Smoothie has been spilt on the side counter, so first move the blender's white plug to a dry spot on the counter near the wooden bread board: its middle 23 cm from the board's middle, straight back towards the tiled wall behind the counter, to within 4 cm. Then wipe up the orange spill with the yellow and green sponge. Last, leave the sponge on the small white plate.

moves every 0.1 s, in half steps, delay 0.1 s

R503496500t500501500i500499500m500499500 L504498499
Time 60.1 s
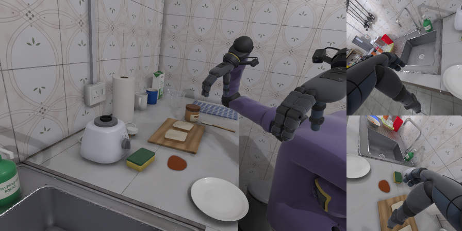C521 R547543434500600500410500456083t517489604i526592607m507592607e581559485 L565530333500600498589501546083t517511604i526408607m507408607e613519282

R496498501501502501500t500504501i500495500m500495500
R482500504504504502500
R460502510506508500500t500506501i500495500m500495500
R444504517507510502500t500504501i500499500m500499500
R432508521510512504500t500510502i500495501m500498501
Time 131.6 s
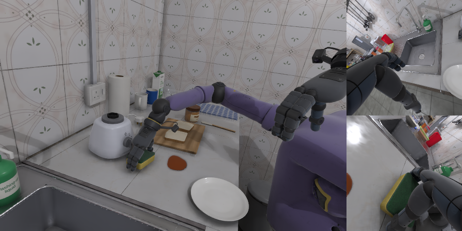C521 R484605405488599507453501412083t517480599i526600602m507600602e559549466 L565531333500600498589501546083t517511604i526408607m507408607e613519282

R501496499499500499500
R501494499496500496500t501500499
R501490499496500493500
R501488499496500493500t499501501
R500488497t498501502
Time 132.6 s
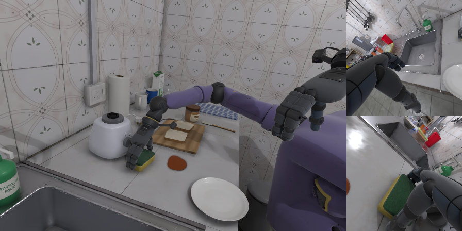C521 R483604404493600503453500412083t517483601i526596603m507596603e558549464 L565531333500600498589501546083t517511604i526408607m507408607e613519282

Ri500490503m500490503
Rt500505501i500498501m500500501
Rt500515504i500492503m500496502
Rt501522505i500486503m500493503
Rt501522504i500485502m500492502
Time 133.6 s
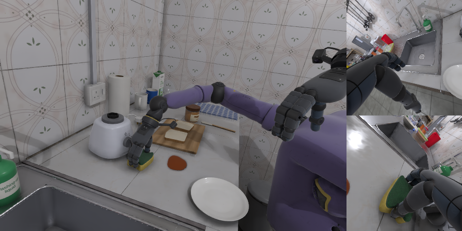C521 R483603404493600503453500412063t516504608i526583607m507583607e558549464 L565531333500600498589501546083t517511604i526408607m507408607e613519282

Rt501505500i500494500m500499500
R506498500t501502500i500497500m500500499
R510494502t500500499i500498500m500501500
R515490505501498499500t500500499i500499500
R521484508501496499500t500500499
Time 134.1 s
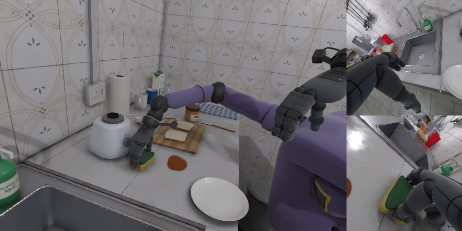C521 R485603405494600504454500411071t516498606i526585607m507585607e558549465 L565531333500600498589501546083t517511604i526408607m507408607e613519282

R525482509500494500500t500501500i500498500m500499500
R529488513500492500500i500498500
R534492518500490500500t500502501m500499500
R533494521500488500500i500498500
R532496522500488500500
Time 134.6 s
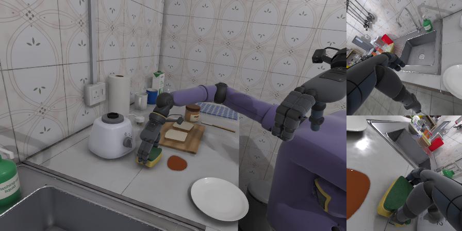C521 R492601409494600503461501408077t516494605i526586607m507586607e564551472 L565530333500600498589501546083t517511604i526408607m507408607e613519282

R529496522500488500500i500498500
R525500520501488499500
R521506516500492500500
R517510512500494500500
R513510507
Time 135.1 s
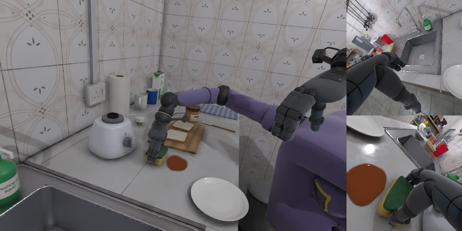C521 R498602414493600503469500405078t516493605i526587607m507587607e567554475 L565531333500600498589501546083t517511604i526408607m507408607e613519282

R508506503
Rt501505501i500497500
hold
hold
R507498499
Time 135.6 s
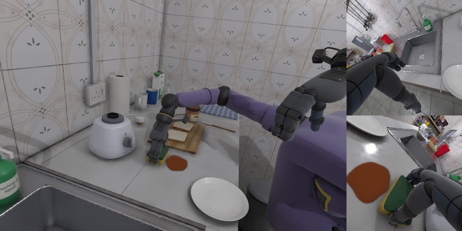C521 R498603415494600503470501405078t516494605i526587606m507587606e568555476 L565531333500600498589501546083t517511604i526408607m507408607e613519282

R510500499
R514500497t500504501
R519500493
R523500492m500498500
R527500494t501504501i500498500
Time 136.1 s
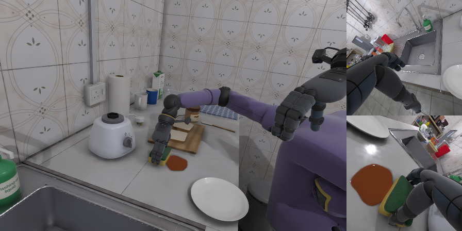C521 R501604414493600503470501405079t516493605i526587606m507587606e570556477 L565531333500600498589501546083t517511604i526408607m507408607e613519282

R530500494
R530500491
R530500491
R530502491
R531502492
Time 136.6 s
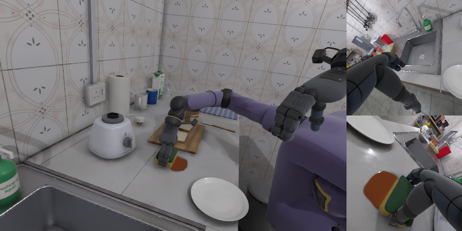C521 R509604412493600503470501405080t516492605i526588606m507588606e574559481 L565531333500600498589501546083t517511604i526408607m507408607e613519282

R531500492
R528500492
R530502491499498499500
R531502492
R531502492
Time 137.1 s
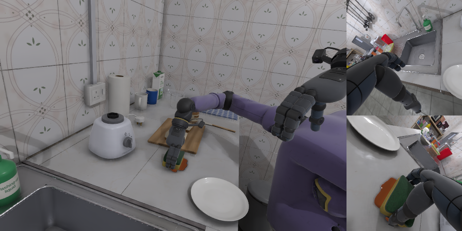C521 R515605410493600502470500404080t516492605i526588606m507588606e577561482 L565531333500600498589501546083t517511604i526408607m507408607e613519282

R531500492
R531502492
R530502491
R530502491
R531502492
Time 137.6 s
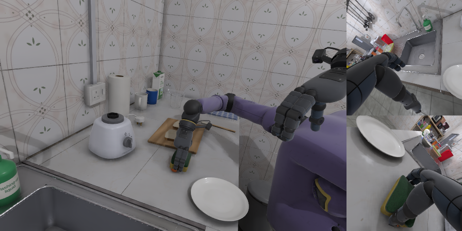C521 R522605408493600502470500404080t516492605i526588606m507588606e580564484 L565531333500600498589501546083t517511604i526408607m507408607e613519282

R531502492
R531502492
R531502492
R531502492
R531502492500500500500
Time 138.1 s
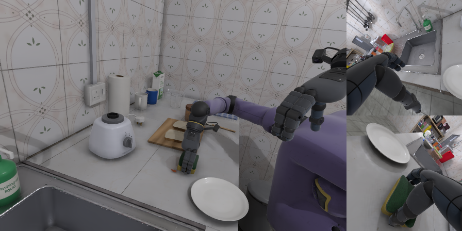C521 R530605406493600502470500404080t515492605i526588606m507588606e584567486 L565531333500600498589501546083t517511604i526408607m507408607e613519282

R528502492
R526502492
R523502495
R518502496
R513500496
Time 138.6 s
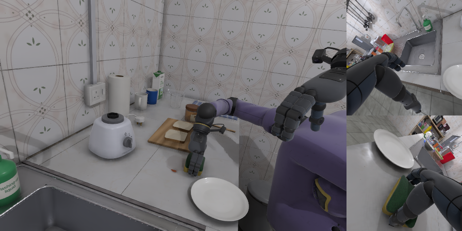C521 R535605405493600502470500404080t515492605i526588606m507588606e586569487 L565531333500600498589501546083t517511604i526408607m507408607e613519282

R509500497
hold
hold
R504500499t502509502i500494501m500496501
R500500497t502516502i500489501m500493501
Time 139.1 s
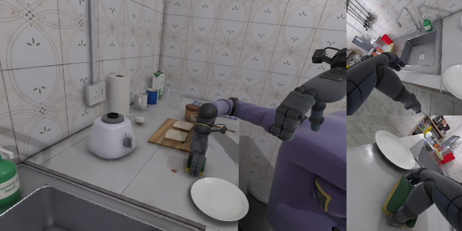C521 R535605404493600502470500404079t515493605i526587606m507587606e586569487 L565531333500600498589501546083t517511604i526408607m507408607e613519282

R494500494t502524502i500484501m500490501
R489500494t502524502i500484501m500491501
R483500491t501520501i500486500
R478500491t501513500i500491500m500496500
R476498492t500507500i500495500m500499500
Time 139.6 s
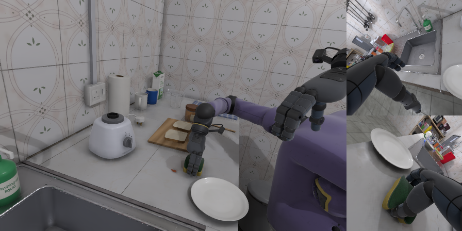C521 R531605403494600502471500404058t518506607i526579607m507579607e582566485 L565530333500600498589501546083t517511604i526408607m507408607e613519282

R476498492t499504500m500499500
R476498492t499502500i500497500
R478498494t499502500i500498500m500499500
R479498495t499502500
R477498497t499502500i500499500m500499500
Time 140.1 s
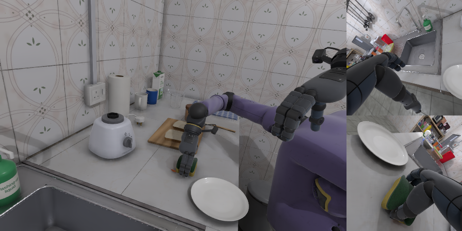C521 R525605401494600502471500404065t517500606i526581607m507581607e577562483 L565531333500600498589501546083t517511604i526408607m507408607e613519282

R476498498m500499500
R476498498t500504500
R476498498i500498500
R476498501t500505501m500498500
R477498502
